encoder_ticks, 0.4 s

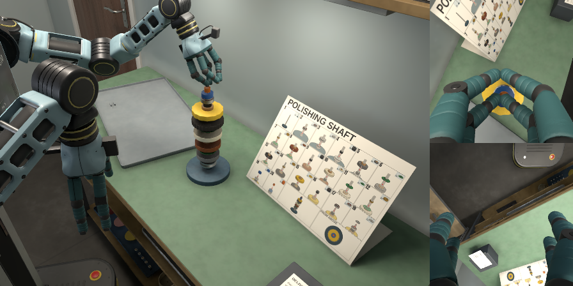R joints 49 82 -22 127 -77 115 135, 337 -334 352, 0 0 -100, 0 100 0, 112, tips 19 -66 131, 19 66 131, -19 66 131, -19 -66 131. L joints 65 11 -28 77 45 -100 84, 629 80 348, 38 -33 -86, -65 -76 0, 0, tips 19 6 132, 19 -8 131, -19 -7 132, -19 6 130. Torso joints 744. Base. Camera 453 -816 812, 16 78 -60, 98 -20 0
2609,2979,1797,3498,1173,3356,3587,112,19,-66,131,19,66,131,-19,66,131,-19,-66,131,2784,2169,1727,2924,2559,912,3000,0,19,6,132,19,-8,131,-19,-7,132,-19,6,130,744,0,0,2048

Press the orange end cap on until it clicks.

2621,2955,1791,3492,1164,3374,3597,112,19,-66,131,19,66,131,-19,66,131,-19,-66,131,2768,2173,1725,2919,2556,927,2990,0,19,-25,110,19,33,97,-19,36,95,-19,-33,97,743,0,0,2048
